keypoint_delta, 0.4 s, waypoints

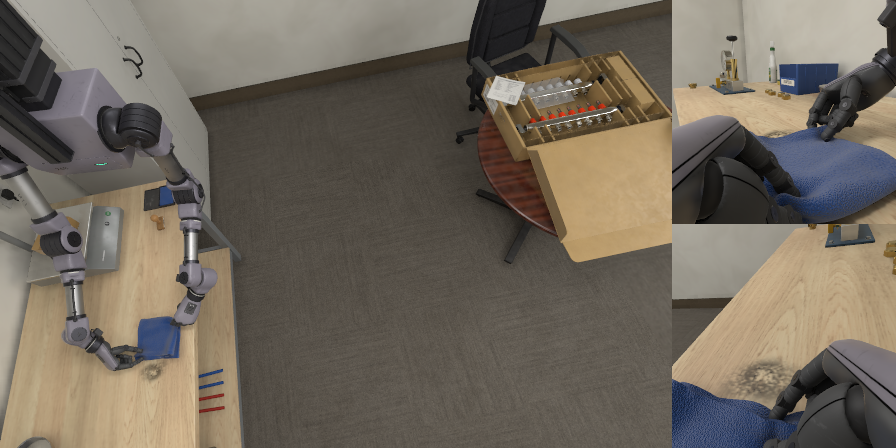R -851 1364 163, 63 74 25, 17 19 -97, 3, tips 15 34 124, 22 62 126, 5 44 74, -11 40 66, -27 38 60. L -738 1368 289, -63 76 -16, 6 26 96, 0, tips 14 -39 126, 21 -59 127, 5 -45 63, -12 -43 56, -28 -40 51. Base. Camera 1386, -8 89 44, 100 9 0

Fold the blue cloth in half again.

R498499508501503488500500496t500507500i499491500m500500500r500500500l500500500 L500500500t502484495i498517494m500500500r500500500l500500500
